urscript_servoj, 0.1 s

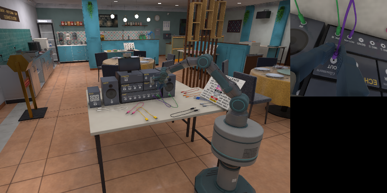R joints -44 40 77 -38 40 66, 645 459 947, 61 4 -79, -6 100 0, 10. Torso joints 65. Base. Camera -1007 956 1511, 91 -20 -36, -21 -98 -1
servoj([-0.7693, 0.6925, 1.3419, -0.6701, 0.6903, 1.1437])
rq_move(226)
set_torso([0.065])
set_base([0.000, 0.000, 0.0000])

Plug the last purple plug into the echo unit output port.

servoj([-0.7687, 0.6885, 1.3629, -0.7231, 0.6543, 1.1758])
rq_move(255)
